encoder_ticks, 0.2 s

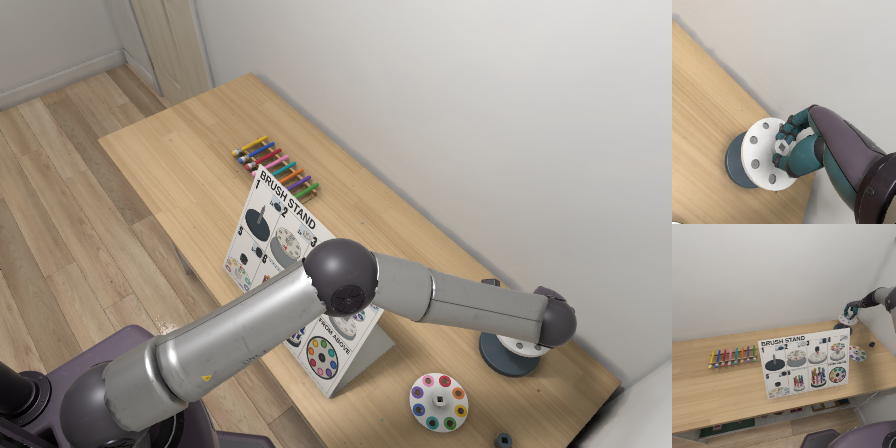R joints 17 68 -24 50 -116 -47 107, 737 -247 973, 0 1 -100, 97 22 1, 20, tips 14 28 124, 23 62 125, 5 64 126, -10 43 56, -22 42 51. Torso joints 780. Base. Camera 169 -339 1836, 39 48 -79, 78 -63 0
2244,2826,1777,2614,729,1512,3269,20,14,28,124,23,62,125,5,64,126,-10,43,56,-22,42,51,780,0,0,2048

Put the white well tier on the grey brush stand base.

2246,2830,1783,2614,733,1514,3253,5,15,46,118,23,54,123,5,54,121,-11,44,55,-21,42,51,780,0,0,2048
